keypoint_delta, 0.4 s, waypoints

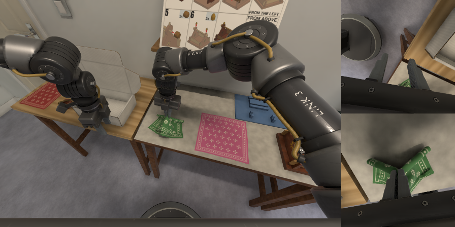R -13 518 428, 0 100 0, 96 0 -29, 3. L -258 450 308, 0 100 0, 2 0 100, 41. Base. Head 0 50. Camera 600, 0 77 64, 100 0 0

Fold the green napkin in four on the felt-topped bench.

R500484501495501500504501498 L500500500 B500500500
